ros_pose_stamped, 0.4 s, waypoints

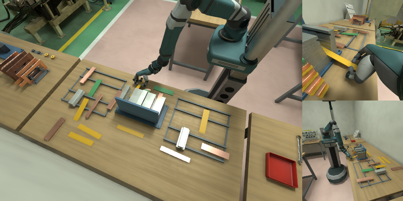R 503 395 19, 0 59 -81, 100 1 1, 7, tips 18 31 107, 18 61 109, 6 44 66. Base. Camera 198 908 842, 19 -46 -87, -92 -38 -1
pose: {position: {x: 0.5027, y: 0.3945, z: 0.0192}, orientation: {x: -0.668, y: -0.677, z: -0.222, w: 0.216}}
gripper: {position: 0.0065}
thumb: {thumb_x: 0.0176, thumb_y: 0.0308, thumb_z: 0.1071}
index: {index_x: 0.0179, index_y: 0.0606, index_z: 0.1087}
middle: {middle_x: 0.0062, middle_y: 0.0440, middle_z: 0.0659}
base: {forward: 0.0000, left: 0.0000, turn_left: 0.000}

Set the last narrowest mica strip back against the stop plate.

pose: {position: {x: 0.5031, y: 0.3941, z: 0.0298}, orientation: {x: -0.668, y: -0.677, z: -0.223, w: 0.216}}
gripper: {position: 0.0000}
thumb: {thumb_x: 0.0174, thumb_y: 0.0341, thumb_z: 0.1046}
index: {index_x: 0.0192, index_y: 0.0546, index_z: 0.1053}
middle: {middle_x: 0.0062, middle_y: 0.0440, middle_z: 0.0629}
base: {forward: -0.0006, left: 0.0000, turn_left: 0.000}
